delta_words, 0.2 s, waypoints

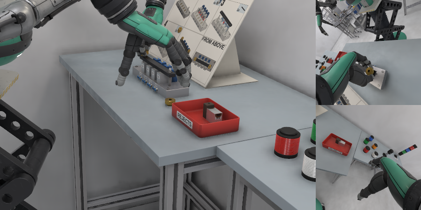R -5 280 851, 0 100 0, 98 0 18, 96, tips 15 -12 123, 21 106 124, 4 106 125, -13 107 122, -28 104 102. L -34 383 1446, 1 100 -1, 32 0 95, 20, tips 15 -29 124, 25 -63 126, 7 -64 125, -10 -43 56, -22 -42 51. Camera 466, 1 36 93, 100 -2 0

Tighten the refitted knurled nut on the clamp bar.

R right 0 L away 1 cw 17 tipleft 1 close 15t502480494i497514495m499510496r499500501l501500500
